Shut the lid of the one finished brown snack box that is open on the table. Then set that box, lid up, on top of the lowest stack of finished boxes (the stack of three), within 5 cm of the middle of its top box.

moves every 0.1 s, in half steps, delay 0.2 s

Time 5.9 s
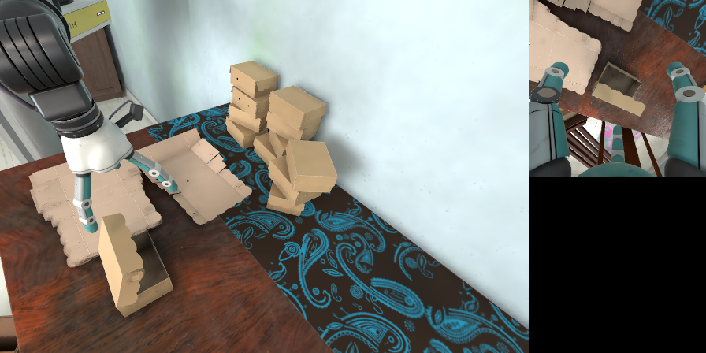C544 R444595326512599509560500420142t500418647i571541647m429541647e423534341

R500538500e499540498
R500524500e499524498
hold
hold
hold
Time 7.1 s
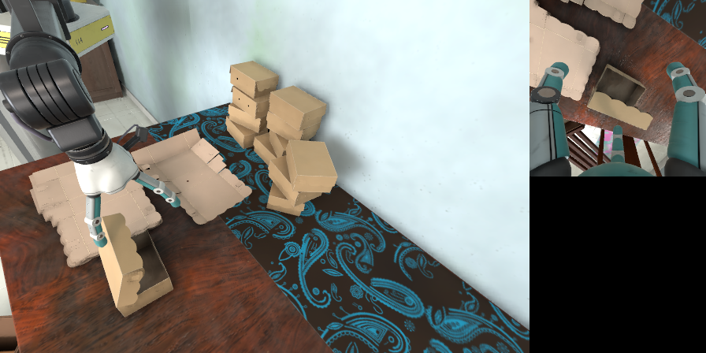C544 R444606326512599509560500420142t500418647i571541647m429541647e422546341

R500558500e504544502
R500558500e501544502
R500556500e500544500
R500554500e500544500
R500556500e500544500
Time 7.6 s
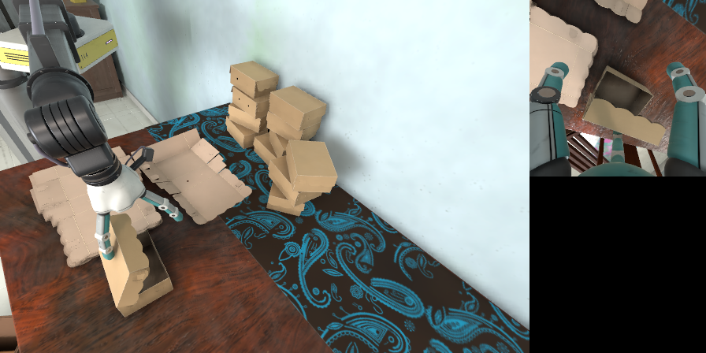C544 R444617326512599509560500420142t500418647i571541647m429541647e423556341

R500556500e500544500
R501548502e500544500
R500534500e497536499
R500516500
hold
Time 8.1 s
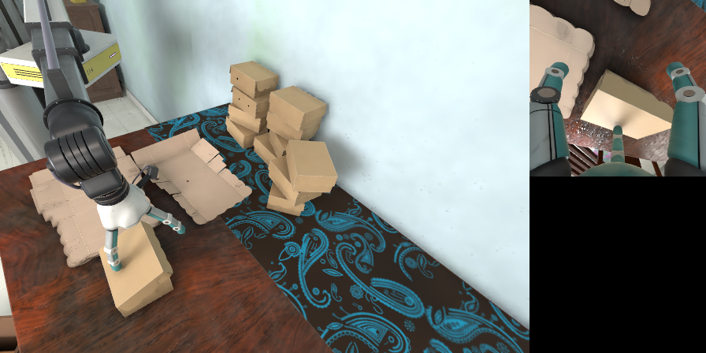C544 R444631326512599509560500420142t500418647i571541647m429541647e422571341

hold
hold
R500502496497500506500
R498504488490500515500
R494502469489500518500
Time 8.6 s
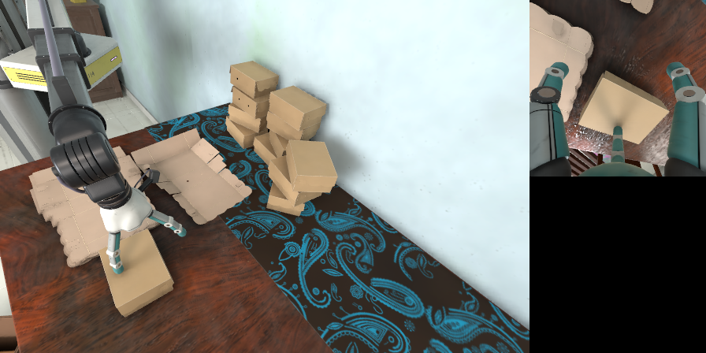C544 R444632326511599508560499420142t500418647i571541647m429542646e424571342

R489500453492502514500
R486500448495502507500
R487500457
R492500477
R498500492
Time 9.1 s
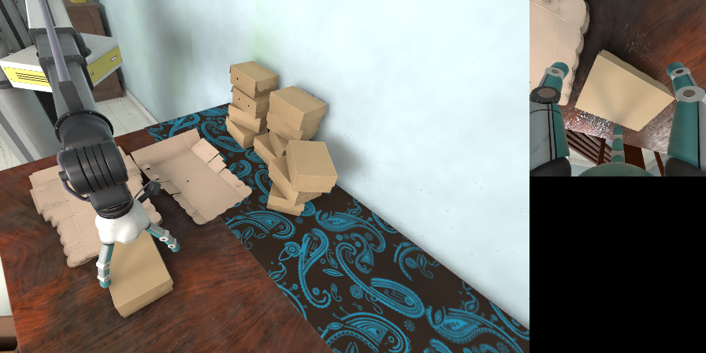C544 R441632315500600500559500420142t500418647i571541647m429541647e427571335

R500500500
hold
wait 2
R500506500
R500518500e500520500
R500534500e500532500
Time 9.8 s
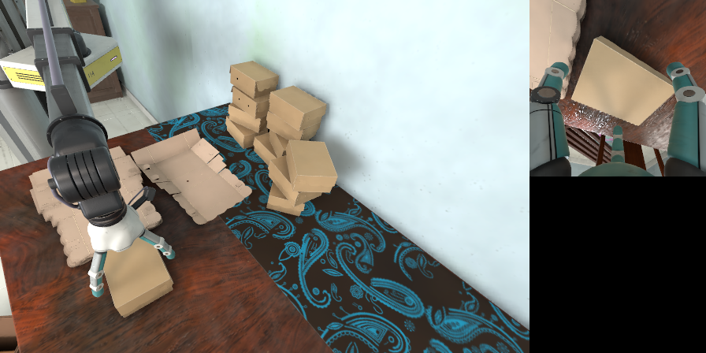C544 R440633314500600500559500420142t500418647i571541647m429541647e427571335

R500544500e500542500
R500542500e500542500
R500528500e500528500
hold
hold
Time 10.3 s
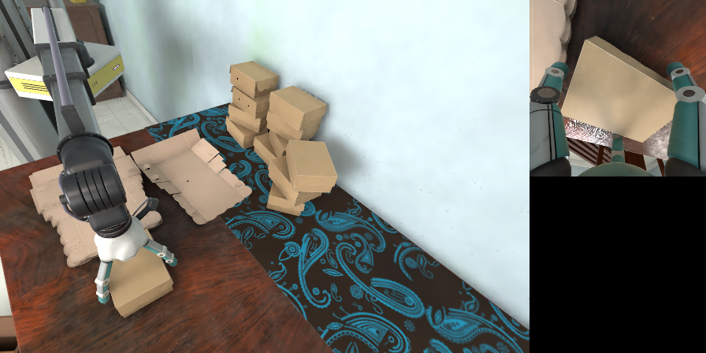C544 R440642314500600500559500420142t500418647i571541647m429541647e427579335

Rt500501500m501499500
Rt500504500i497498500m504498500
Rt500507500i494496500m506496500
Rt500509500i491495500m508495500
Rt500510500i491495500m509495500
Rt500509500i491495500m509495500
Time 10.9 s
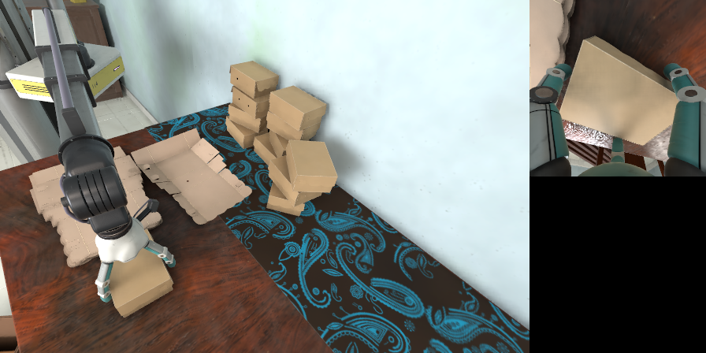C544 R440642314500600500559500420133t500425647i564537647m436537647e427581335

Rt500503500i500501500m501500500
Rt500498501i495497501m505497501
Rt500502502i490494502m510494502
Rt500505503i486492503m513492503
Rt500507502i488494503m512495503
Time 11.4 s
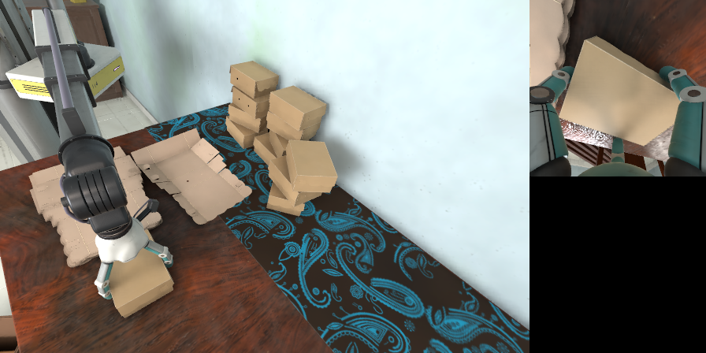C544 R440642314500600500559500420126t500428647i561534647m439534647e427581335

Ri488495502
Rt500506501
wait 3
R500498500
R500490500e500490500
R500478500e500478500
R500466500e500466500
R500456500e500460500
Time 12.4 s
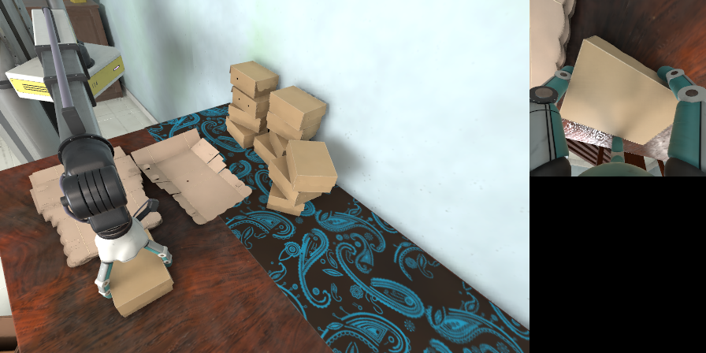C544 R440641314500600500559500420124t500429648i561534647m439534648e427578335

R500448500e500456500
R500440500e500456500
R500444500e500456500
R500442500e500456500
R500444500e500456500
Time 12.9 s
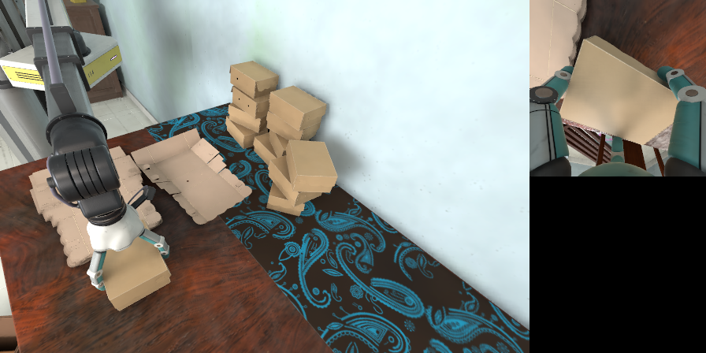C544 R440629314500600500559500420124t500429648i561534647m439534648e427566335

R500442500e500456500
R500442500e500456500
R500444500e500456500
R500444500e500456500
R500442500e500456500
